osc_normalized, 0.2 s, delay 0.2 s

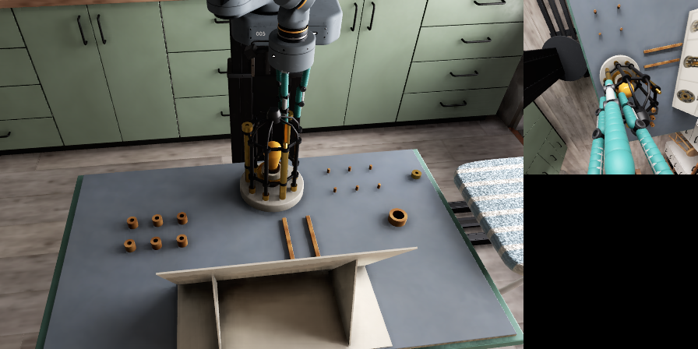R 388 35 221, 0 0 -100, 80 60 0, 31. Base. Camera 1279 -61 863, -72 3 -69, 3 100 1

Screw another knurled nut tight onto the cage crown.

[-0.002, 0.000, 0.000, 0.006, 0.002, 0.649, 0.52, 0.000, 0.000, 0.000]
